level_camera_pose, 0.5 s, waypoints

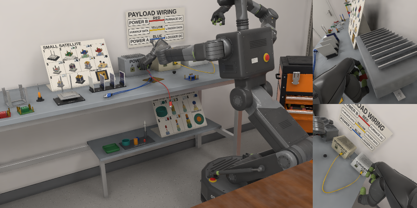R 412 228 2210, -1 100 0, -60 0 80, 19, tips 16 23 107, 17 70 107, 6 43 74, -10 40 66, -21 39 59. L -110 504 2170, -16 92 36, 88 -3 47, 2, tips 15 -35 105, 20 -60 107, 6 -45 63, -10 -43 56, -22 -42 51. Base. Camera 1341, -1 33 94, 100 4 0
R603557803499600500440500580019t500500500i500500500m500500500r500500500l500500500 L473626792484592536588497547002t500500500i500500500m500500500r500500500l500500500 B500500500

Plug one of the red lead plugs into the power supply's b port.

R603557803500600500440500580019l499501499 L473626793484592535588497547001t504484492i502517490m500501501r500501500
